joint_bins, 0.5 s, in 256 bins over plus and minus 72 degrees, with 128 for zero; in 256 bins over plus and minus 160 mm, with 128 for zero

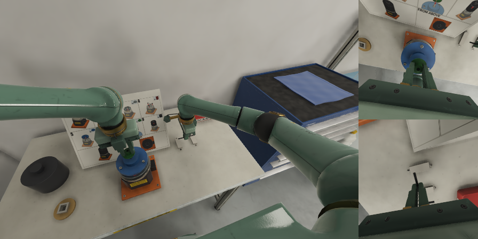R joints 60 28 -71 76 93 -102 -13, 513 -186 69, 0 -1 -100, 100 -2 0, 4. L joints 106 21 -114 105 119 -80 104, 416 65 213, 0 -1 -100, 0 -100 1, 21. Torso joints 411. Base. Camera 120 -25 630, 66 -21 -72, -31 -95 0

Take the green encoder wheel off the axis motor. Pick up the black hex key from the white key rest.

128 128 128 128 128 128 128 0 132 159 124 143 124 125 114 0 128 128 128 128
